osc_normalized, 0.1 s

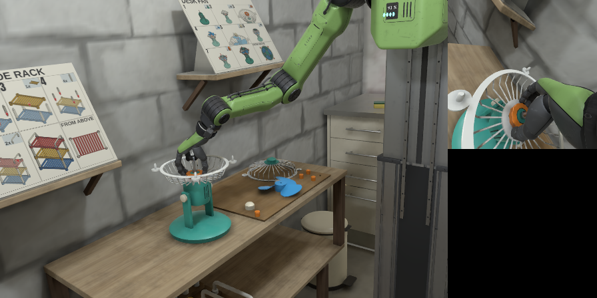R 428 -495 202, -16 -4 -99, 44 -90 -3, 53, tips 15 14 125, 23 83 125, 6 80 126, -10 40 66. Base. Camera 1187 445 613, -66 -70 -27, -71 70 -7

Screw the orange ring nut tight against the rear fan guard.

[-0.004, 0.002, -0.004, 0.020, -0.089, -0.270, 0.29, 0.003, 0.020, 0.000, -0.001, -0.019, 0.000, 0.001, -0.010, 0.000, 0.000, 0.000, -0.012, 0.000, 0.000, 0.000]
